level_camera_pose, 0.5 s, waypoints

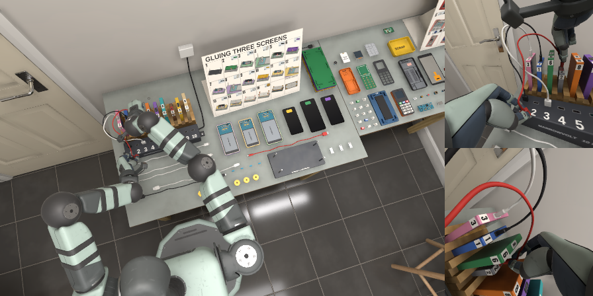R -299 1095 438, 13 98 17, -44 -9 89, 0, tips 13 33 103, 14 47 104, 5 37 56, -8 35 50. L -321 1144 273, 30 79 54, 88 0 -48, 0, tips 13 -33 104, 14 -47 105, 6 -38 52, -8 -36 47. Base. Camera 1253, 2 96 26, 100 -2 0
R425774360513598517456491589000t500500500i500500500m500500500r500500500 L420786318530579554588500452000t500500500i500500500m500500500r500500500 B500500500

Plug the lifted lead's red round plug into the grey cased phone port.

R425775360t501503499i500496499 Lt504477489i504523489
